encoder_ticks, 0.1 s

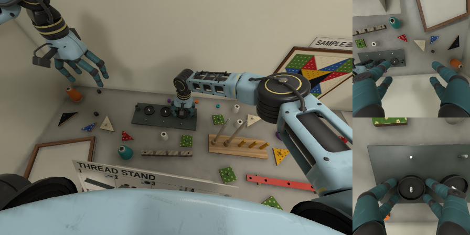R joints 81 1 -113 59 94 -65 -29, 511 8 28, 0 0 -100, 4 100 0, 56, tips 19 -36 130, 19 36 130, -19 33 131, -19 -34 131. L joints 121 69 -107 108 -76 98 121, 434 317 313, 0 -1 -100, 13 99 -1, 80, tips 18 48 131, 19 -48 131, -19 -49 131, -19 48 131. Torso joints 739. Base. Head 5 59. Camera 121 8 623, 51 4 -86, 9 -100 0
2969,2061,764,2717,3118,1304,1715,56,19,-36,130,19,36,130,-19,33,131,-19,-34,131,3429,2835,830,3282,1186,3162,3430,80,18,48,131,19,-48,131,-19,-49,131,-19,48,131,739,0,0,2048,2104,2718

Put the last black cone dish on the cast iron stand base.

2974,2063,766,2720,3120,1299,1715,54,19,-35,130,19,35,130,-19,34,131,-19,-34,130,3429,2834,830,3281,1187,3162,3429,81,18,48,131,19,-48,131,-19,-48,131,-19,48,131,738,0,0,2048,2104,2718
